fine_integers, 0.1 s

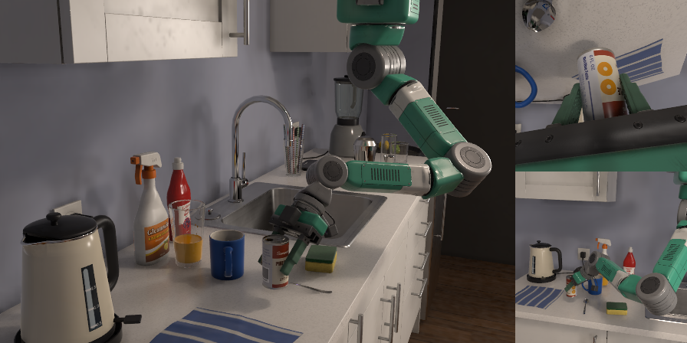R 506 -75 85, 64 -26 -72, 38 93 0, 52. Camera 1454 313 515, -89 -40 -23, -41 91 0
50604,-7480,8514,4607,23358,-1828,5217

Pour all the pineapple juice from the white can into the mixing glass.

50714,-5779,5763,3783,23470,-1543,4654
